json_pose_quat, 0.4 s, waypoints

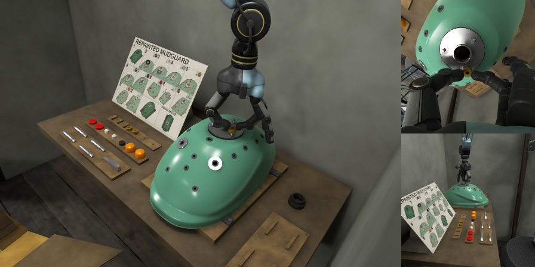R 690 -163 221, 0 0 -100, 64 -77 0, 14, tips 0 -21 158, 30 95 176, 0 16 160, -30 95 176. Base. Camera 148 -490 626, 64 52 -57, 66 -74 7
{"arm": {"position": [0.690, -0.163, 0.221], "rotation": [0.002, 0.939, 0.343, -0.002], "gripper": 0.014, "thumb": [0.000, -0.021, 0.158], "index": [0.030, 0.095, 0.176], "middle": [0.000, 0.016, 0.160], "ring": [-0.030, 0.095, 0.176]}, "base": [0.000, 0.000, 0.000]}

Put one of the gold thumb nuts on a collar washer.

{"arm": {"position": [0.689, -0.166, 0.221], "gripper": 0.000, "thumb": [0.000, -0.015, 0.155], "index": [0.030, 0.096, 0.176], "middle": [0.000, 0.007, 0.156], "ring": [-0.030, 0.094, 0.177]}}
